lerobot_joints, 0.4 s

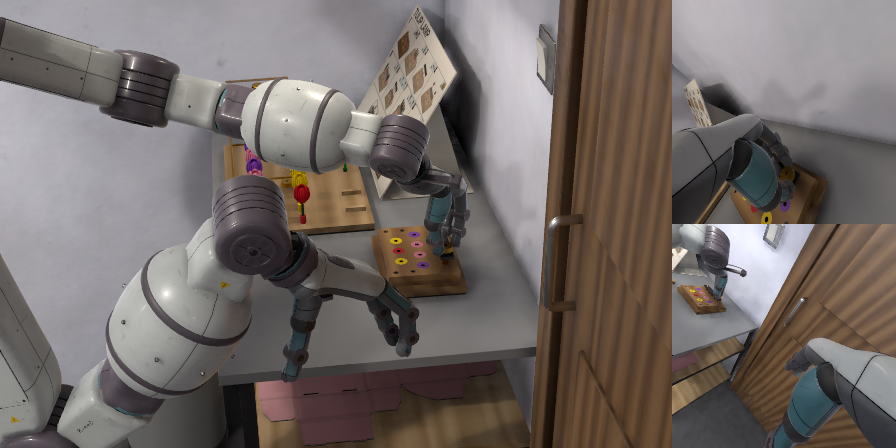R joints 20 0 31 137 15 -112 -22, 469 -376 258, 0 0 -100, 100 0 0, 119, tips 21 -13 152, 30 130 154, 6 130 155. L joints 69 15 -72 65 22 -79 86, 859 57 85, 0 -2 -100, -83 -56 1, 18, tips 21 -39 152, 34 -80 155, 8 -75 153. Torso joints 554. Base. Camera 8 -1395 1068, 36 80 -49, 90 -42 -3
{"right_j1.pos": 19.6, "right_j2.pos": -0.1, "right_j3.pos": 30.9, "right_j4.pos": 137.1, "right_j5.pos": 14.8, "right_j6.pos": -112.1, "right_j7.pos": -22.3, "right_grip.pos": 100, "right_thumb_x.pos": 21.3, "right_thumb_y.pos": -13.5, "right_thumb_z.pos": 151.9, "right_index_x.pos": 30.0, "right_index_y.pos": 129.6, "right_index_z.pos": 153.6, "right_middle_x.pos": 5.7, "right_middle_y.pos": 130.2, "right_middle_z.pos": 154.5, "left_j1.pos": 68.6, "left_j2.pos": 15.3, "left_j3.pos": -71.6, "left_j4.pos": 64.5, "left_j5.pos": 22.1, "left_j6.pos": -78.8, "left_j7.pos": 85.6, "left_grip.pos": 15, "left_thumb_x.pos": 21.0, "left_thumb_y.pos": -39.0, "left_thumb_z.pos": 152.0, "left_index_x.pos": 33.8, "left_index_y.pos": -80.0, "left_index_z.pos": 155.2, "left_middle_x.pos": 7.8, "left_middle_y.pos": -74.5, "left_middle_z.pos": 152.9, "t1.pos": 553.6, "forward.pos": 0.0, "left.pos": 0.0, "turn_left.pos": 0.0}

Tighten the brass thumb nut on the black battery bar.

{"right_j1.pos": 19.6, "right_j2.pos": -0.2, "right_j3.pos": 30.8, "right_j4.pos": 137.2, "right_j5.pos": 14.8, "right_j6.pos": -112.1, "right_j7.pos": -22.3, "right_grip.pos": 100, "right_thumb_x.pos": 21.3, "right_thumb_y.pos": -13.4, "right_thumb_z.pos": 152.0, "right_index_x.pos": 30.0, "right_index_y.pos": 129.5, "right_index_z.pos": 153.6, "right_middle_x.pos": 5.7, "right_middle_y.pos": 130.2, "right_middle_z.pos": 154.5, "left_j1.pos": 71.5, "left_j2.pos": 0.0, "left_j3.pos": -66.0, "left_j4.pos": 39.3, "left_j5.pos": 19.4, "left_j6.pos": -95.6, "left_j7.pos": 112.4, "left_grip.pos": 15, "left_thumb_x.pos": 21.2, "left_thumb_y.pos": -39.3, "left_thumb_z.pos": 152.0, "left_index_x.pos": 33.8, "left_index_y.pos": -80.3, "left_index_z.pos": 154.2, "left_middle_x.pos": 7.7, "left_middle_y.pos": -74.7, "left_middle_z.pos": 153.4, "t1.pos": 553.9, "forward.pos": 0.0, "left.pos": -0.1, "turn_left.pos": 0.0}
